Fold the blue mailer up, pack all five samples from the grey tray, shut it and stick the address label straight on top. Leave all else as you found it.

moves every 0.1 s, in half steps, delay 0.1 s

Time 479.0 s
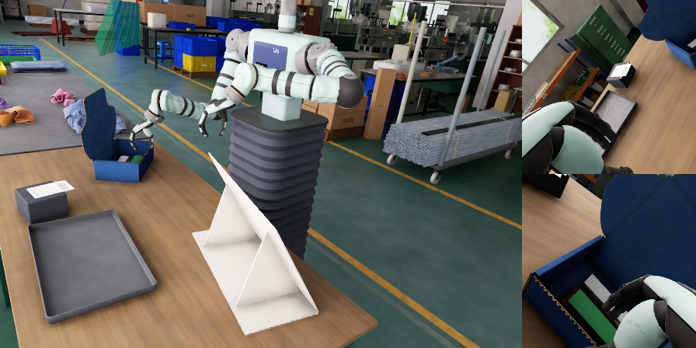C524 R399638601514599500401514494043t513511604i518568605m504568605e463610658 L472594531500600500594500533032t512483604i518439605m504438605e566550518

R535496464500492500500 B507490481
R531496469499494498500 B506492483
R526498474499494498500 B505493485
R524496477498494501500 B505493487
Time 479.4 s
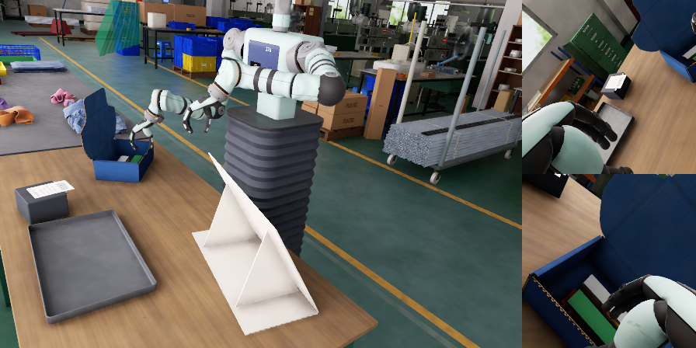C524 R399638601514599501401514494043t513511604i518568605m504568605e461609660 L460594535500600500596500528032t512483604i518439605m504438605e553550517

R520496482 B504495490
R514498488500498500500 B502496493
R508496493 B501498496
R504496500
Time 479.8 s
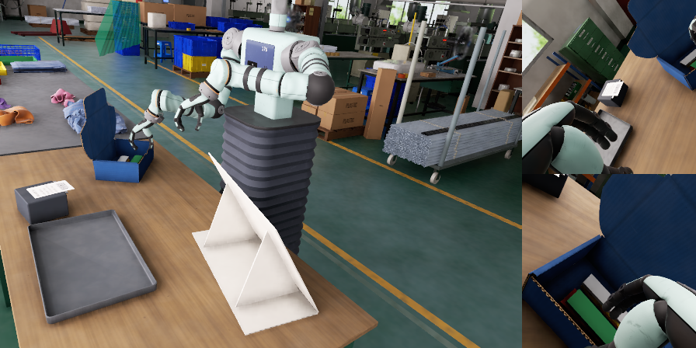C524 R399638601514599500401514494043t513511604i518568605m504568605e461609661 L454594538500600500597500524032t512483604i518439605m504438605e546550517

hold
hold
hold
hold
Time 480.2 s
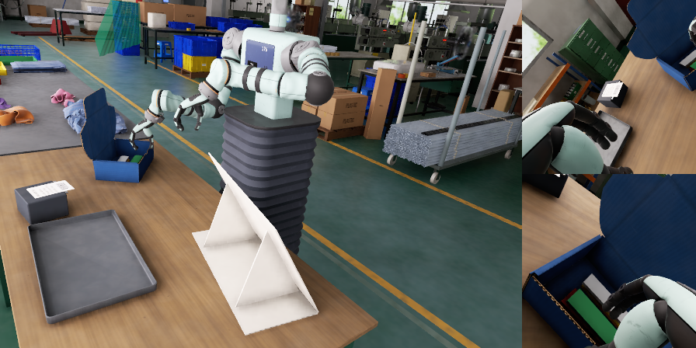C524 R399638601514599500401514494043t513511604i518568605m504568605e461609660 L454594538500600500597500524032t512483604i518439605m504438605e546550517

hold
Re475500516
R501496502e442498539
Re423490550
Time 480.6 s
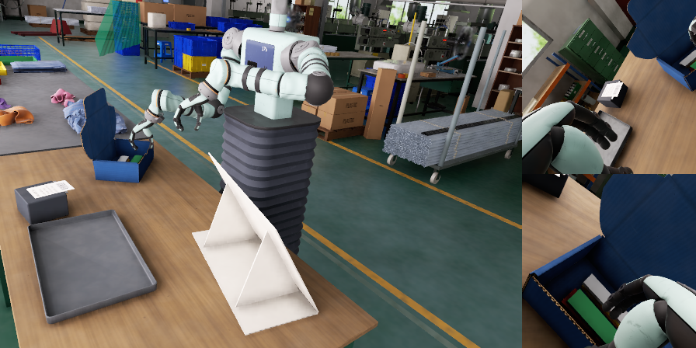C524 R399638601514599500401514494043t513511604i518568605m504568605e459609662 L454594538500600500597500524032t512483604i518439605m504438605e546550517

Re416480550
Re413468544
Re410456539
R501496502e409444530
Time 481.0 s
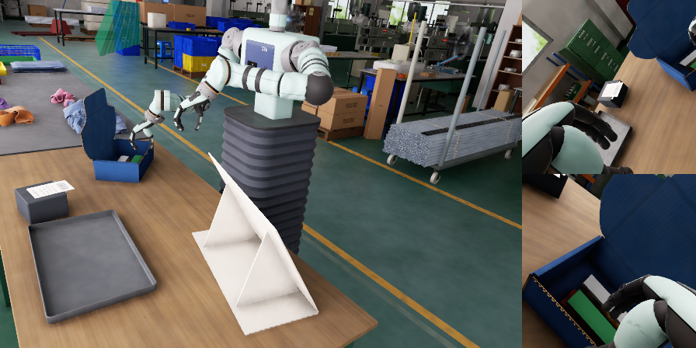C524 R399638601513599501401513494043t513511604i518568605m504568605e441605672 L454594538500600500597500524032t512483604i518439605m504438605e546550517

Re412432522
Re416420513
R500496504e434428505
Re466460501
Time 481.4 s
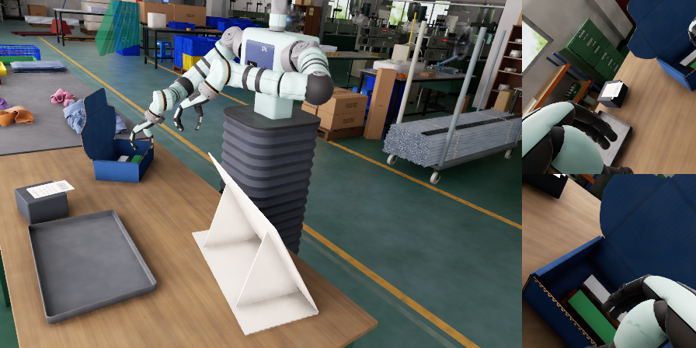C524 R399638601513599501401513494043t513511604i518568605m504568605e422591677 L454594538500600500597500524032t512483604i518439605m504438605e546550517

hold
R501496502
hold
hold
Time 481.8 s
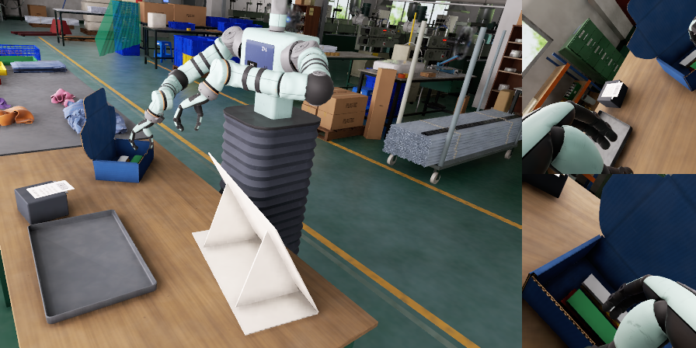C524 R399638601514599500401514494043t513511604i518568605m504568605e418586678 L454594538500600500597500524032t512483604i518439605m504438605e546550517

R503498498 B500499499
R508498493500498500500 B501498497
R510496490 B502498494
R515498485500496500500 B503497491
R519498480500496500500 B503495489
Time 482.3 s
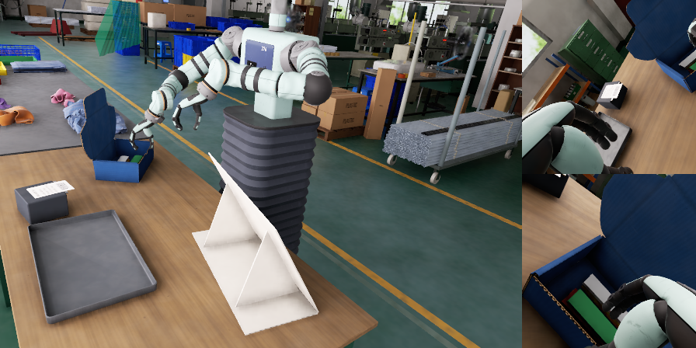C524 R399638601514599501401514494043t513511604i518568605m504568605e418586677 L452594539500600500597500523032t512483604i518439605m504438605e544550517

R521498477500494500500 B504494488
R525496475500494500500 B505493486
R529496470498494501500 B505492483
R532498466498492501500 B506492481
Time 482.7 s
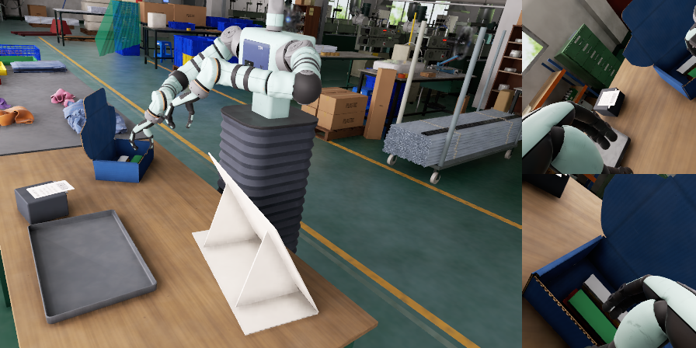C524 R399638601514599501401514494043t513511604i518568605m504568605e418587677 L445594543500600500598500520032t512483604i518439605m504438605e536550517

R534498463499492498500 B506491480
R537496459499492498500 B506490479
R539496460500490500500e511496462 B507490478
R539496460500490500500e510494460 B507490478
